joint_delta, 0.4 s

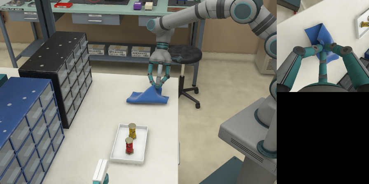R joints -18 23 21 73 30 77 -72, 522 247 75, -32 42 -85, 25 90 35, 5, tips 0 -11 178, 12 7 179, -10 6 178. Camera -307 1006 818, 65 -50 -57, -61 -79 -1

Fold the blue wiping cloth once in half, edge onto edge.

R479483507523492472546495t500514492i482490488m518489488
